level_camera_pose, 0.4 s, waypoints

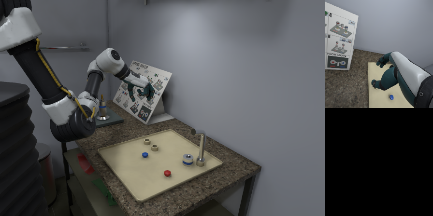R -77 316 943, 9 97 24, 97 -13 19, 49, tips 15 15 124, 23 79 125, 6 79 125, -10 40 66, -21 39 60. Base. Camera 512, 2 36 93, 100 -5 0
R481579486509597524597487519049t500500500i500500500m500500500r500500500l500500500 B500500500

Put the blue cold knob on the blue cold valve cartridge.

R502579467518595524595489470050l500500499
